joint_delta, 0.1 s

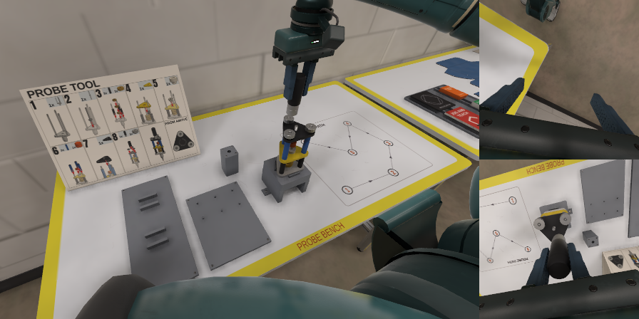R joints 115 63 -100 99 103 -100 37, 447 -337 1117, 1 0 -100, 1 100 0, 28. L joints 93 96 -99 136 -95 86 -123, 278 360 967, 0 -1 -100, -29 96 -1, 110. Torso joints 428. Base. Head -26 46. Camera 102 -35 1357, 63 -30 -72, -43 -90 0

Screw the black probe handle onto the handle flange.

R492538499537490504500473 L500500500499500500500500 B500500500
